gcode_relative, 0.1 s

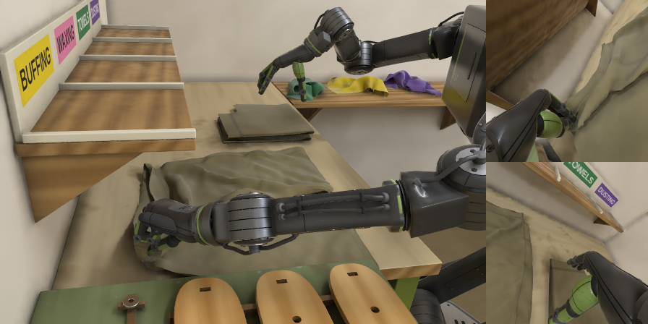R 512 -70 162, 7 2 -100, 100 -3 7, 96, tips 15 -12 123, 21 104 125, 4 107 125, -12 106 122, -28 104 102. L 642 496 33, 50 5 -86, -81 36 -45, 0, tips 16 -47 123, 26 -50 126, 6 -49 126, -10 -43 56, -22 -42 51. Base. Camera 383 1004 477, 18 -88 -44, -97 -23 5

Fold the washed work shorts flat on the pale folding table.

T1 G91 G1 X1.6 Y4.6 Z0.1 A-0.1 B0.1 C0.3 S95.4
T2 G91 G1 X-2.9 Y5.2 Z0.2 A0.0 B0.0 C0.4 S0.0
M100 (base) -1.4 -0.1 -0.5
